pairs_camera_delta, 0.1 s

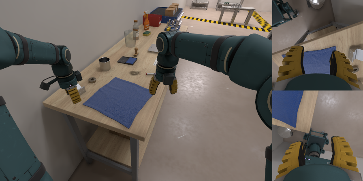R 106 -1 576, 0 76 64, 100 -4 4, 56. L -282 24 643, 0 77 64, -63 -50 60, 56. Camera 1508, 0 -76 -64

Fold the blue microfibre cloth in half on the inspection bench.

R: position x=-33 y=+16 z=+11 rotation rx=+0.0 ry=-6.1 rz=-5.2 grip=-8 | L: position x=-3 y=-6 z=+26 rotation rx=+0.5 ry=+7.3 rz=+6.1 grip=-8
